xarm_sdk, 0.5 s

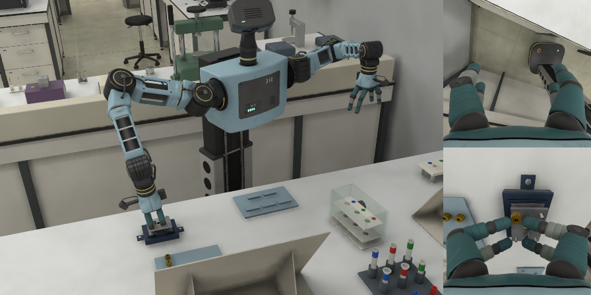R 241 -533 52, 4 13 -99, -95 32 0, 14, tips 19 -15 109, 19 15 109, -19 15 109, -19 -15 109. L 279 402 211, 0 0 -100, 0 -100 0, 112, tips 19 66 131, 19 -66 131, -19 -66 131, -19 66 131. Base. Camera 1361 -1053 988, -72 50 -48, 59 81 -4
right.set_servo_cartesian([241.4, -532.7, 51.5, 180.0, 7.9, -108.7])
right.set_gripper_position(106)
right.move_thumb(18.6, -15.3, 108.9)
right.move_index(18.6, 14.8, 108.8)
right.move_middle(-18.6, 14.6, 109.0)
right.move_ring(-18.6, -15.2, 109.0)
left.set_servo_cartesian([278.6, 402.1, 211.2, -180.0, 0.1, 0.0])
left.set_gripper_position(850)
left.move_thumb(18.6, 66.1, 131.0)
left.move_index(18.6, -66.1, 131.0)
left.move_middle(-18.6, -66.1, 131.0)
left.move_ring(-18.6, 66.1, 131.0)
base.move(0.0, 0.0, 0.0)

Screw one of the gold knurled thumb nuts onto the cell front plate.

right.set_servo_cartesian([217.1, -540.7, 51.9, 180.0, 7.9, -32.8])
right.set_gripper_position(103)
right.move_index(18.6, 14.5, 108.9)
right.move_middle(-18.6, 14.4, 108.9)
right.move_ring(-18.6, -14.6, 109.1)
left.set_servo_cartesian([278.6, 402.1, 211.1, -179.9, 0.1, 0.0])
base.move(-0.1, 0.0, 0.0)
